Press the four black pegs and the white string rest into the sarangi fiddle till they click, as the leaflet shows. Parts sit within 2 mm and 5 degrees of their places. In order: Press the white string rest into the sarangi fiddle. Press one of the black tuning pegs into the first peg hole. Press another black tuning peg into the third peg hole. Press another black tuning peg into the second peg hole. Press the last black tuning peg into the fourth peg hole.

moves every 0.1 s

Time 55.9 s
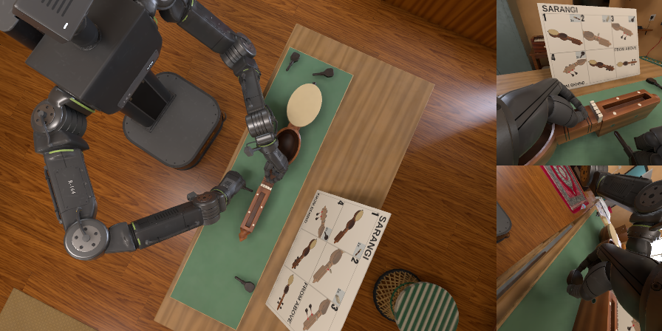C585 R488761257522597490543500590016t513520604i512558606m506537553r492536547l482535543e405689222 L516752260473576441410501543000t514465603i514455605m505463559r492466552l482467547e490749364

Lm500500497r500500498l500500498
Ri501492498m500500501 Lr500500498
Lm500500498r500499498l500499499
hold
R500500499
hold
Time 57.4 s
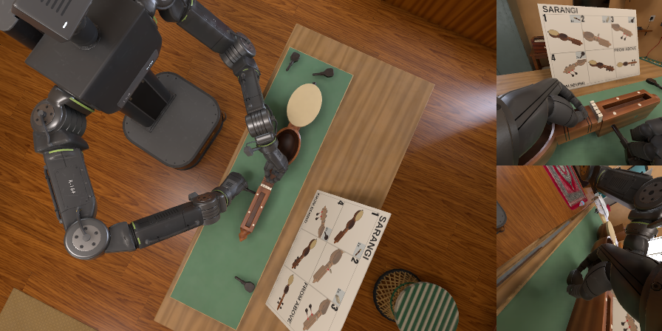C585 R491761255527596487544500590015t513519605i512558606m506537554r492536548l482534544e406689222 L516752260474576440410502543000t514464603i514455605m505463556r492465550l482466545e490749364

R510500496
R507500497
R505500498
R503500498
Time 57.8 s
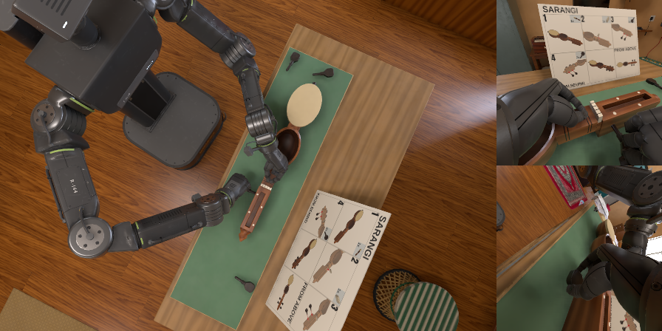C585 R493761255527596487544500590015t513519605i512558606m506537554r492536548l482534544e407690222 L516752260474576440410502543000t515464603i514455605m505463556r492465550l482466545e490749364

Rt499508498l500500501
Rt499510498i501491498
Rt499511497i502489497m500500499r500500499l500501499
Rt499512497i502488497
Rt499514496i502487496
Rt499511497i501490497 Lt499496499i501506498m500500499r500499499l500499499
Rt500504499i501496499 L496515498i501507498m500499498
Rt500499500i500501500 Lt499495499r500499498l500499498
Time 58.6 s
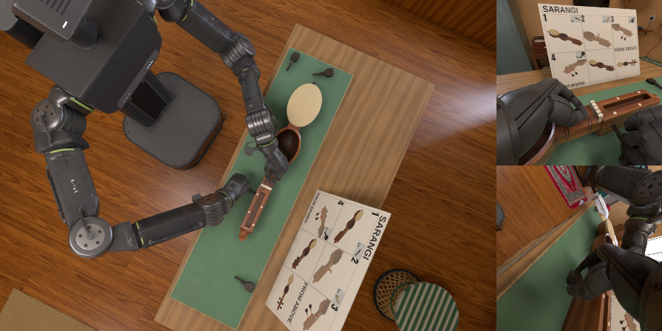C585 R493761255527595487544500590016t514519604i513558605m506537554r492536547l482535543e407690222 L516752260474576440410502543000t515464603i515455605m505462554r492464548l482465544e490749364

Rt500498500i500501500 L496515498
Rt500498500i500502500 Lt498497499i500506498m500500499
Rt500498500i500502500 Lt498498499i500504499l500501500
Rt500496500i500505500m500500502r500500501l500500501 Lt498500499i500503499m500501501r499500501l500501501
Rt499497500m500500505r500498503l500498502 Lt498501500i500502500m500501503r500501502l501501502
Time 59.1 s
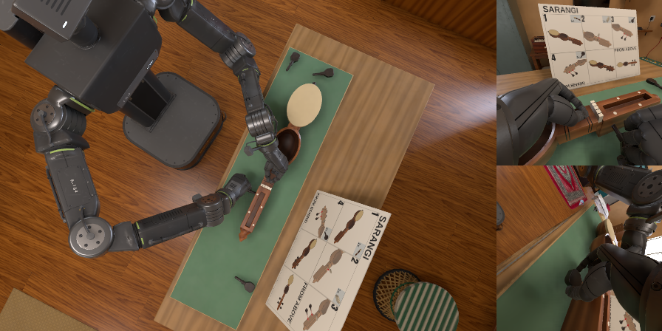C585 R493761254527595487544500590021t514516604i513562605m506537554r492536548l482535543e407690222 L516752260474576440410502543000t515464603i515455605m505463554r492464548l482466543e490749364

Rm500499506r500499505l501497503 Li499501500m500501504r500501503l501501503
Rm500500505r500499503l500499504 Lt497498500i499503499
Rm500500504r500500502l500500503 Lm500500501l500500501
R498501500499500497500r500500502l500500502 Lt498499500
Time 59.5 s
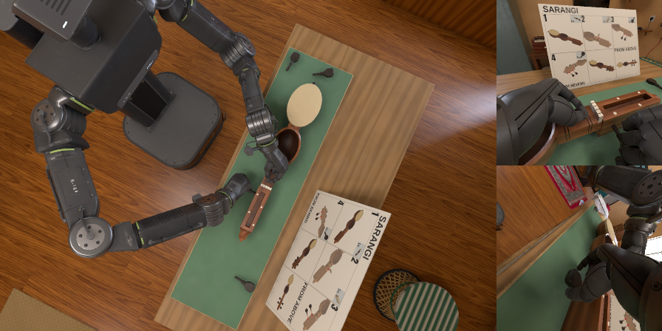C585 R493761254527595487544500590024t513514604i513564605m506537561r492534552l482533548e407690222 L516752260474576440410502543000t515464603i514455605m505463557r492465551l482466546e490749364

R495502501497500494500 L496516498t498500500i500502500
R491503503494500488500r500500502l500500501e486489496 Lt498501500i500501500
R488503504491500482500l500500501e486484497 Lm500500501r500500501l500500501
R485504506491499480500r500500502l500500501e485483497 Lt497502500i499500500m500500502
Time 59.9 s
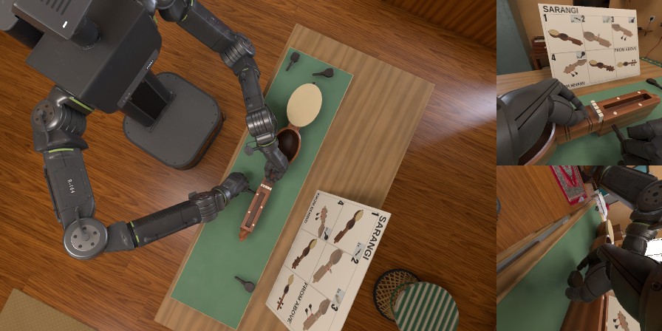C585 R492761255536591481545501589024t513514604i513564605m506537562r492534554l482533549e404688221 L517752260474576440410502543000t516464603i515455605m505463558r492465551l482466546e490749364

R485504510492497481500t500501500i500499500e474514491 Lr500501502l500500502
R487502507494497484500t500507500i500493500e468533489 Lt497501501i499501500
R492501502495499488500t500512500i500488500e471536490 Lt497498500i499503499l501500500
Rt500511500i501488500e482521495 Lm500500499r500499499l500500499
